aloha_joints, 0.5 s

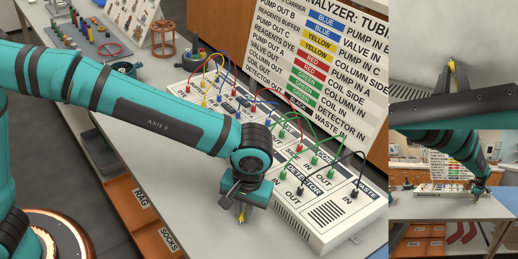R joints 46 11 101 2 67 -73, 550 -490 24, 3 2 -100, -44 90 0, 14. Camera 105 -848 769, 48 59 -65, 78 -63 0
[0.798, 0.197, 1.757, 0.040, 1.173, -1.272, 0.12]

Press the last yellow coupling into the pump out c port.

[0.871, 0.116, 1.793, 0.326, 1.176, -1.439, 0.00]
